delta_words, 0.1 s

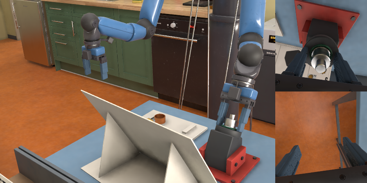R -211 520 1400, 0 100 0, 76 0 -65, 94. L 253 543 943, -33 87 -38, 76 0 -66, 58. Camera 1449, -2 40 92, 100 6 0

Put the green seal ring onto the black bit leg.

R right 0 L right 1 up 3 away 3 open 1
